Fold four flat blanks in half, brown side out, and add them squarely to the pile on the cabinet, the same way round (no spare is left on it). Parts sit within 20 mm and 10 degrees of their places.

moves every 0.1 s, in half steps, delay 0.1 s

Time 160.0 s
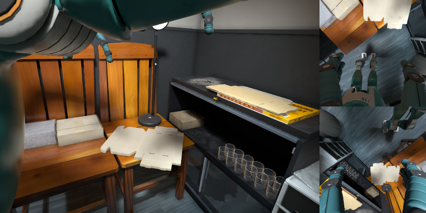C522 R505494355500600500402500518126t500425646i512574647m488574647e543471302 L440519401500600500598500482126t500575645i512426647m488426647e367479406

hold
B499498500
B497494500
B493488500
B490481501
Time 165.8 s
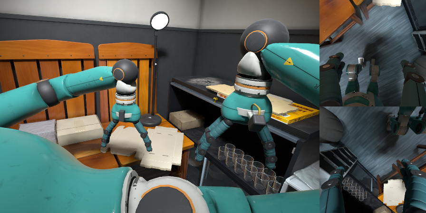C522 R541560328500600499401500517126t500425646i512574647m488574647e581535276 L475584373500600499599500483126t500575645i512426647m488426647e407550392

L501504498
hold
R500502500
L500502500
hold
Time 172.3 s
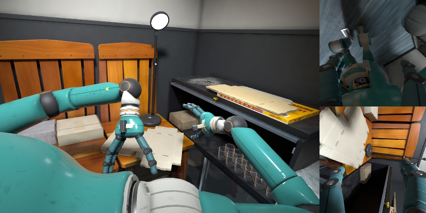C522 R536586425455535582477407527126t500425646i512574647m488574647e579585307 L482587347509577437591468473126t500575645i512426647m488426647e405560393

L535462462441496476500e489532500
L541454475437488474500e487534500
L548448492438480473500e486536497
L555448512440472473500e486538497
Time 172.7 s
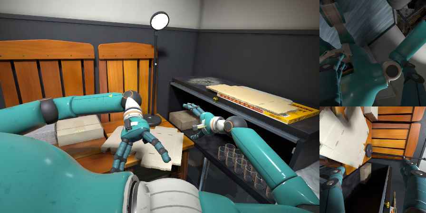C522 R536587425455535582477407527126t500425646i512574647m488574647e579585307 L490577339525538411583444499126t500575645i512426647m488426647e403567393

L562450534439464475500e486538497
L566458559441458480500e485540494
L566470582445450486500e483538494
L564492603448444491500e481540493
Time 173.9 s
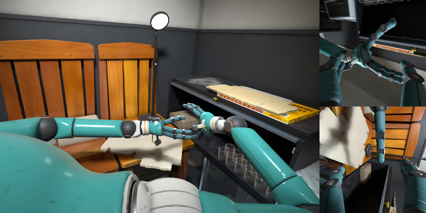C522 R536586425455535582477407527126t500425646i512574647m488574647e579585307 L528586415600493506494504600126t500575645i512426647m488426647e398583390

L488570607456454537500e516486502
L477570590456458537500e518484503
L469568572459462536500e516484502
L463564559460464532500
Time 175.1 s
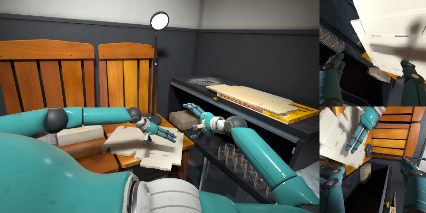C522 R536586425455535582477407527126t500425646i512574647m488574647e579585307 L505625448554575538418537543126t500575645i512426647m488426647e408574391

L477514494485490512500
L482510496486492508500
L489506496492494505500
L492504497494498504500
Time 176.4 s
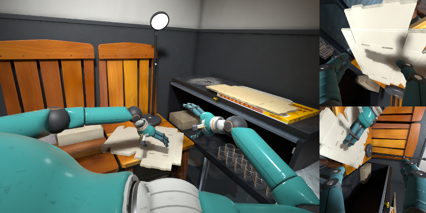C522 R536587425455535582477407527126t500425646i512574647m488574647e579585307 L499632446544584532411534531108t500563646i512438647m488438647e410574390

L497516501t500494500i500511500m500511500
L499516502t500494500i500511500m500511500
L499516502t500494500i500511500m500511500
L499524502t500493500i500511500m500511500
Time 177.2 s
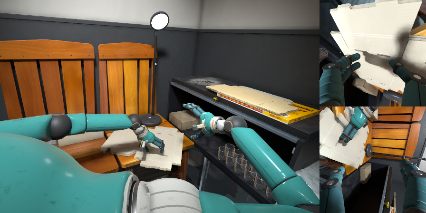C522 R536586425455535582477407527126t500425646i512574647m488574647e579585307 L499640447543584533411534531063t500546646i512465647m488465647e411579388

Lt500489500i500505500m500505500
Lt500488500
L501508496498500499500t500499499
L501506498t500494499i500507499m500507499
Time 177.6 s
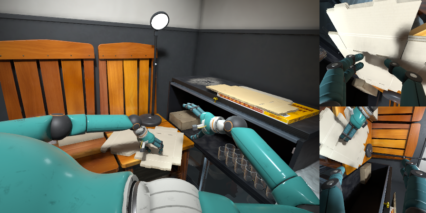C522 R536587425455535582477407527126t500425646i512574647m488574647e579585307 L499641447543584533411533531045t500534646i512471647m488471647e412579388

Lt500488497i500511497m500511497
Lt500482496i500514496m500514496
L503498497t500499501i500495501m500495501
L503496497
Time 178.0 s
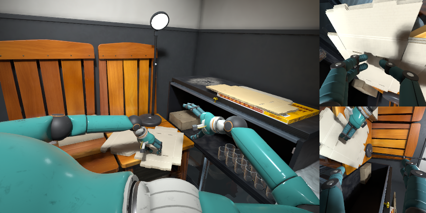C522 R536587425455535582477407527126t500425646i512574647m488574647e579585307 L499642447543584533411533531021t500521642i512483644m488483644e412579388

L504496495
L503498492
L502500490
L500502487
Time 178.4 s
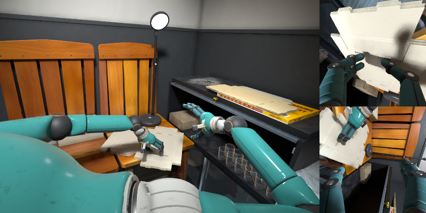C522 R536587425455535582477407527126t500425646i512574647m488574647e579585307 L500641446543584533411533531039t500528645i512473647m488473647e412579388

L501500485
L501500485
L502500484
L504500484
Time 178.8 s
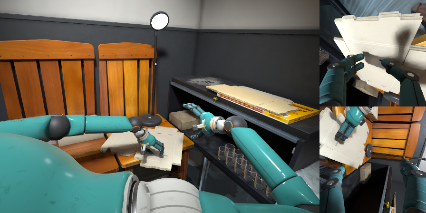C522 R536587425455535582477407527126t500425646i512574647m488574647e579585307 L500642442543584533411533531039t500528645i512472647m488472647e410579388

hold
hold
hold
L497496520
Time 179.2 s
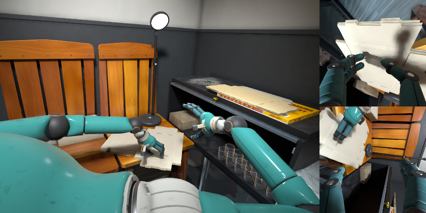C522 R536587425455535582477407527126t500425646i512574647m488574647e579585307 L500641441543584533411533531039t500528645i512472647m488472647e409580389

L494494538
L496498528
L498506510
L501504498
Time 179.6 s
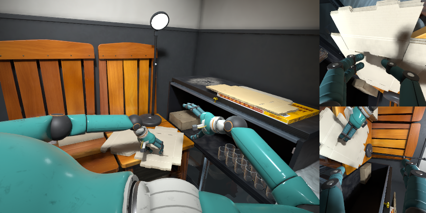C522 R536587425455535582477407527126t500425646i512574647m488574647e579585307 L499641446543584533411533531039t500528645i512472647m488472647e412579388

L502502494
L501502492
L500502487
L501500485
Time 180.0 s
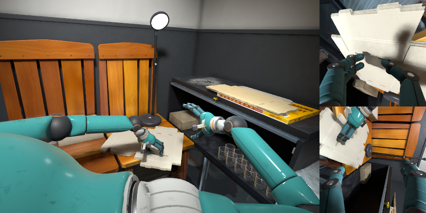C522 R536587425455535582477407527126t500425646i512574647m488574647e579585307 L500642445543584533411533531039t500528645i512472647m488472647e411580388

L501502485
L501502485e494494504
L500500487
L501500492t500501500
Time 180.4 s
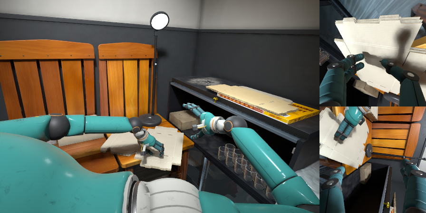C522 R536587425455535582477407527126t500425646i512574647m488574647e579585307 L500642442543584533411533531039t500528645i512472647m488472647e410579389

hold
hold
L499496521
L498492535
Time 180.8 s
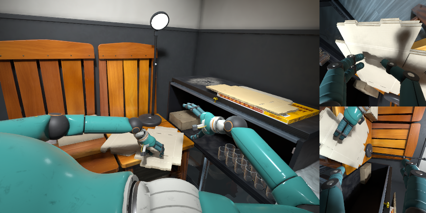C522 R536587425455535582477407527126t500425646i512574647m488574647e579585307 L500642441543584533411533531039t500529645i512472647m488472647e409579389

L499498525
L500508511
L500508500
L501502496
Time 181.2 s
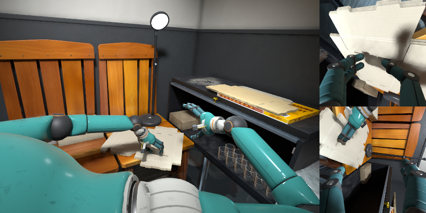C522 R536587425455535582477407527126t500425646i512574647m488574647e579585307 L500642446543584533411533531039t500529645i512472647m488472647e412579388

L501500492
L502500488
L503502486
L500502487
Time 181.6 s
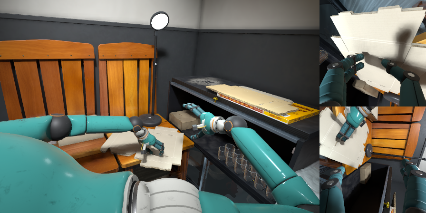C522 R536586425455535582477407527126t500425646i512574647m488574647e579585307 L500642444543584533411533531040t500529645i512472647m488472647e411579388

L500500487
L500500487
hold
hold
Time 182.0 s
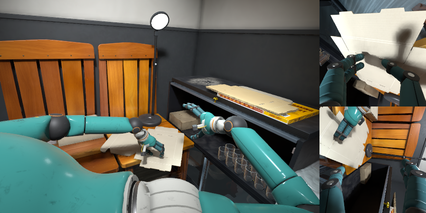C522 R536587425455535582477407527126t500425646i512574647m488574647e579585307 L500642441543584533411533531040t500529645i512472647m488472647e410580388

hold
L500502500500502500500
L499502497500504500500
L499502480
L501500464
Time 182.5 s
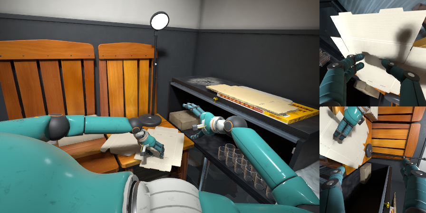C522 R536587425455535582477407527126t500425646i512574647m488574647e579585307 L500642441543584532411533532039t500529645i512472647m488472647e409580389

L503500458
L503502463
L502502477
Lt500500501
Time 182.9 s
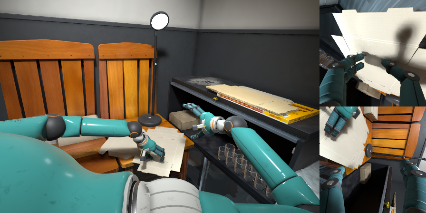C522 R536586425455535582477407527126t500425646i512574647m488574647e579585307 L501642432544584532411533533039t500529645i512472647m488472647e406580389

hold
hold
L502486501e499486504
L500472500502502501500t500501500
L496474488512506509500
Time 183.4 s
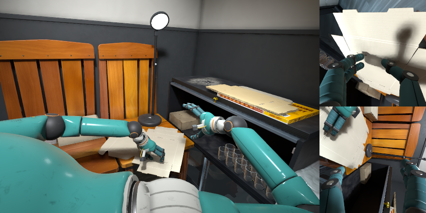C522 R536587425455535582477407527126t500425646i512574647m488574647e579585307 L501641432543584532411533532039t500529646i512472647m488472647e405579390

L494488470522510521500
L490490458534514530500
L485490448542518537500
L482490444545520540500
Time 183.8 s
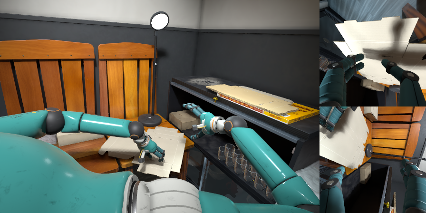C522 R536587425455535582477407527126t500425646i512574647m488574647e579585307 L499637426534583543411514543040t500529646i512472647m488472647e406575391

L483492442547520541500
L482494444547520541500e549476488
L483494447547520541500e558478483
L486498450547520541500e562488476
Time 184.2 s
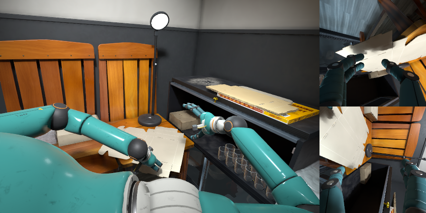C522 R536587425455535582477407527126t500425646i512574647m488574647e579585307 L495635414519572567421470554040t500529646i512472647m488472647e414569389

L488504453545518540500
L492508459545518540500
L497512463545520540500
L503518474545520540500
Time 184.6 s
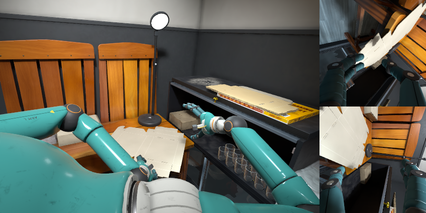C522 R536587425455535582477407527126t500425646i512574647m488574647e579585307 L492635405512549586445431547040t500529646i512472647m488472647e428569383

L509528482547518541500
L515540493547518541500
L523548506543520539500
L527546521540518536500e523564451
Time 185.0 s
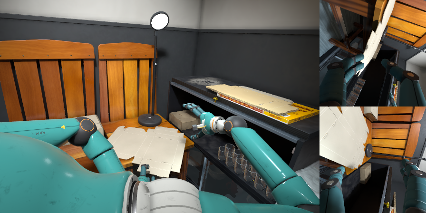C522 R536587425455535582477407527126t500425646i512574647m488574647e579585307 L494640401515520597476406523040t500529646i512472647m488472647e440576372

L527540529534516530500e501570464
L520524537519510518500e486552486
L513510541506504507500e481526506
L508502537e483514511
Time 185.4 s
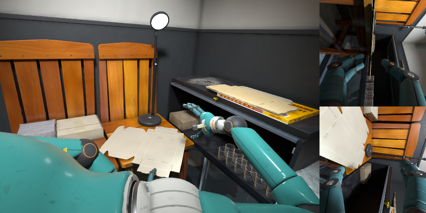C522 R536586425455535582477407527126t500425646i512574647m488574647e579585307 L500648407524499597499400500040t500529646i512472647m488472647e442589364

L505502527e488508508
L503500516
L500502504
hold
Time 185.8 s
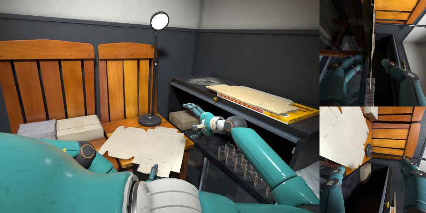C522 R536587425455535582477407527126t500425646i512574647m488574647e579585307 L501648413524499597500400499040t500529646i512472647m488472647e439592366

hold
Rt500508500i500492500m500492500 Lt500494500i500506500m500506500
Rt500512500i500488500m500488500
Rt500511500i500489500m500489500 Lt500494500i500506500m500506500
Rt500508499i500490499m500490499 Lt500494500i500506500m500506500
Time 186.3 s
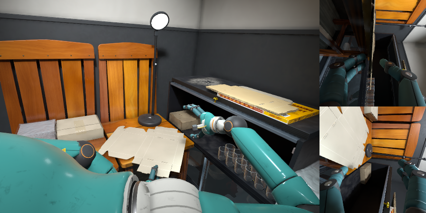C522 R536587425455535582477407527112t500435646i512564647m488564647e579585307 L501648413524499597500400499030t500524646i512477647m488477647e439592366

Rt500507500i500489500m500489500 Lt500494500i500506500m500506500
Rt500506500i500489500m500489500 Lt500494500i500506500m500506500
Rt500506500i500488500m500488500 Lt500494500i500506500m500506500
Rt500507500i500489500m500489500 Lt500494500i500506500m500506500
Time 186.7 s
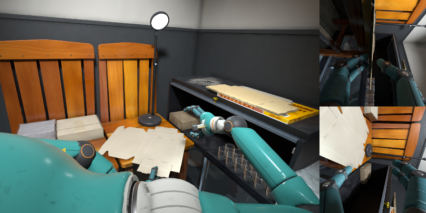C522 R536587425455535582477407527091t500443646i512551647m488551647e579585307 L501648413524499597500400499017t500517646i512484647m488484647e439592366

Rt500508500i500489500m500488500 Lt500494500i500506500m500506500
Rt500508500i500488500m500488500 Lt500494500i500506500m500506500
Rt500509500i500488500m500488500 Lt500494500i500506500m500506500
Rt500509500i500495500m500495500 Lt500494500i500506500m500506500
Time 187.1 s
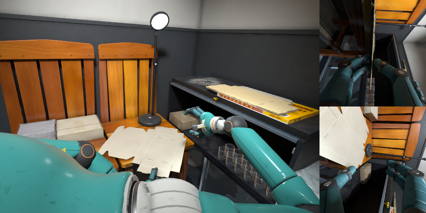C522 R536587425455535582477407527068t500452646i512537647m488537647e579585307 L501648413524499597500400499002t500510646i512490647m488490647e439592366

Rt500509500i500495500m500496500 Lt500494498i500505498m500505498
Rt500511500 Lt500487492i500511494m500511494
Rt500502499i500496499m500496499 Lt500479487i500517491m500517491
Rt500509498i500491498m500490498 Lt500479487i500517491m500517491
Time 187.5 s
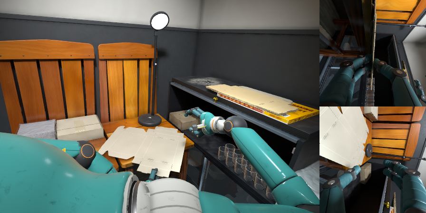C522 R536587425455535582477407527050t500464646i512531647m488532647e579585307 L501648413524499597500400499000t500507645i512493646m488493646e439592366

Rt500502500i500499500m500499500 Lt500479487i500517491m500517491
Rt500510498i500495499m500495499
Rt500501501i500504501m500504501 L500494500498500493500t500479488
L500484500495500479500e484502513
